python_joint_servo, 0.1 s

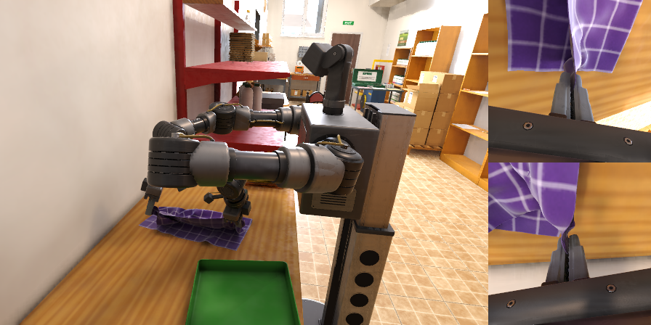R joints 94 -15 -102 50 -72 -3 144, 636 83 877, 29 6 -95, -20 98 0, 2. L joints 99 28 -112 142 -48 -13 5, 319 85 868, -7 -41 -91, -19 -89 42, 2. Torso joints 672. Base. Camera 224 930 1414, 10 -93 -36, -99 -12 4
right.servo_j([1.639, -0.269, -1.782, 0.866, -1.257, -0.049, 2.521])
right.gripper.move(0.002)
left.servo_j([1.732, 0.481, -1.961, 2.473, -0.830, -0.222, 0.084])
left.gripper.move(0.002)
torso.move(0.672)
base.move(0.000, 0.000, 0.000)

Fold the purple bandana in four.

right.servo_j([1.665, -0.227, -1.756, 0.876, -1.312, -0.027, 2.538])
left.servo_j([1.773, 0.423, -1.925, 2.462, -0.828, -0.165, 0.167])
left.gripper.move(0.003)
